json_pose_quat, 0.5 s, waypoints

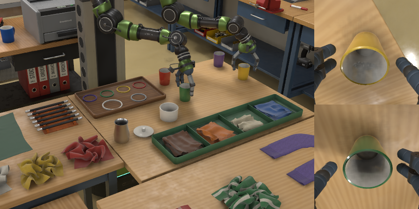R 569 123 64, 0 7 -100, -100 8 0, 87, tips 0 -53 146, 12 52 147, -12 52 147. L 531 520 63, 5 -5 -100, 64 77 -1, 87, tips 0 52 146, 12 -52 147, -12 -52 147. Base. Camera 2008 -921 1003, -74 45 -50, 52 86 1
{"right": {"position": [0.569, 0.123, 0.064], "rotation": [0.023, -0.676, 0.736, 0.023], "gripper": 0.087, "thumb": [0.000, -0.053, 0.146], "index": [0.012, 0.052, 0.147], "middle": [-0.012, 0.052, 0.147]}, "left": {"position": [0.531, 0.520, 0.063], "rotation": [0.032, 0.341, 0.939, -0.014], "gripper": 0.087, "thumb": [0.000, 0.052, 0.146], "index": [0.012, -0.052, 0.147], "middle": [-0.012, -0.052, 0.147]}, "base": [0.000, 0.000, 0.000]}

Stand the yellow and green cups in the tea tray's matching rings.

{"right": {"position": [0.569, 0.123, 0.061], "rotation": [0.024, -0.676, 0.736, 0.023], "gripper": 0.066, "thumb": [0.000, -0.042, 0.146], "index": [0.012, 0.039, 0.147], "middle": [-0.012, 0.040, 0.147]}, "left": {"position": [0.531, 0.520, 0.060], "rotation": [0.032, 0.341, 0.940, -0.014], "gripper": 0.067, "thumb": [0.000, 0.041, 0.146], "index": [0.012, -0.040, 0.147], "middle": [-0.012, -0.041, 0.147]}}
